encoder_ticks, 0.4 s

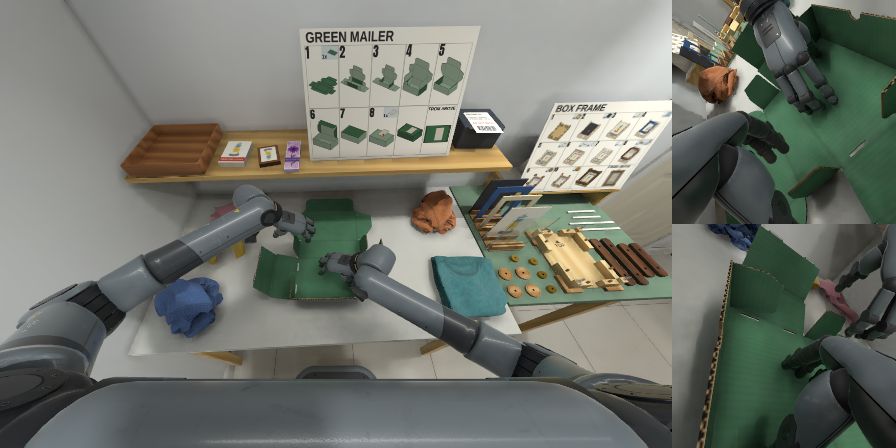R joints 10 31 -54 106 29 -47 -5, 427 -4 16, 2 2 -100, 49 87 3, 96, tips 17 -13 122, 29 104 124, 6 106 124, -18 108 121. L joints 28 48 -46 103 65 -58 -50, 540 138 92, 24 14 -96, -2 99 14, 89, tips 17 14 121, 28 -91 125, 6 -91 125, -17 -91 121. Torso joints 768. Base. Head 0 53. Camera 122 -1 715, 60 0 -80, 0 -100 0
2165,2405,1434,3257,2376,1509,1992,96,17,-13,122,29,104,124,6,106,124,-18,108,121,2367,2591,1525,3224,2786,1386,1476,89,17,14,121,28,-91,125,6,-91,125,-17,-91,121,768,0,0,2048,2048,2651

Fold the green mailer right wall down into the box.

2172,2400,1427,3238,2385,1501,1989,96,17,-12,123,29,106,124,6,107,125,-18,108,120,2364,2551,1498,3146,2779,1427,1427,57,16,-3,124,26,-75,125,6,-75,125,-15,-75,121,767,0,0,2048,2048,2651
